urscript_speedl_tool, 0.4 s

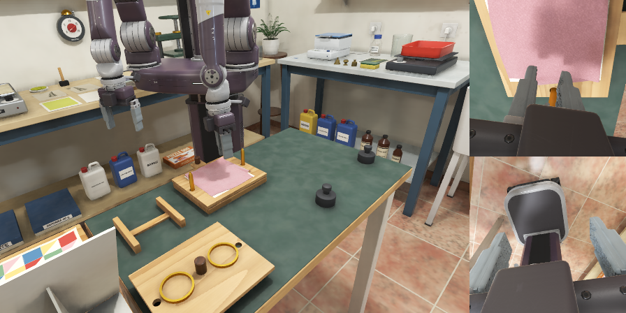R -367 330 850, 0 100 0, -96 0 29, 94. L -48 392 752, 8 99 -9, -41 12 91, 26. Base. Camera 490, -3 48 88, 100 5 0

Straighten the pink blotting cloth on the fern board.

speedl(in_tool([0.000, -0.001, 0.000, 0.00, 0.00, 0.00]), a=5) # right
rq_move(0) # right
speedl(in_tool([-0.087, -0.064, 0.043, -0.18, 0.07, 0.41]), a=5) # left
rq_move(184) # left
set_base([0.000, 0.000, 0.000])
